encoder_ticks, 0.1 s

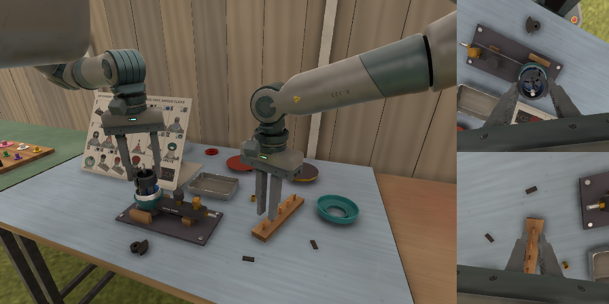R joints 55 57 -105 128 -135 70 -79, 348 -279 64, 0 0 -100, 33 94 0, 20. L joints 54 20 -99 131 50 -97 146, 306 33 127, 0 0 -100, -57 82 0, 57. Torso joints 940. Base. Camera -105 -379 431, 83 36 -42, 39 -92 -2
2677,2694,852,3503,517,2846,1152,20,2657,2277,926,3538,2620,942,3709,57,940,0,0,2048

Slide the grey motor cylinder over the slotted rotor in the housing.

2677,2694,852,3503,517,2846,1152,20,2654,2278,923,3532,2615,946,3706,51,941,0,0,2048
